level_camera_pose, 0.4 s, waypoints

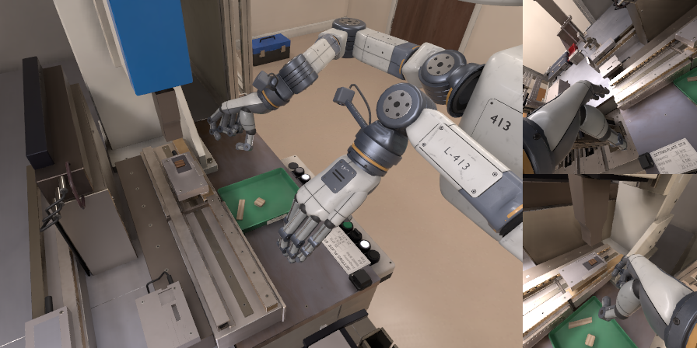R -82 496 622, -30 88 -37, -82 -4 57, 28, tips 16 17 107, 16 76 108, 6 43 74, -10 40 66, -21 39 59. L 81 446 349, 0 100 0, 89 0 46, 96, tips 15 12 123, 21 -106 124, 4 -106 125, -13 -107 122, -28 -104 102. Camera 632, -1 68 73, 100 1 0
R480624406470588463418496557028t500500500i500500500m500500500r500500500l500500500 L520612337500600500589500546096t500500500i500500500m500500500r500500500l500500500

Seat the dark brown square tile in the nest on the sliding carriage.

R480624406471588463417497556028r500500499l500500501
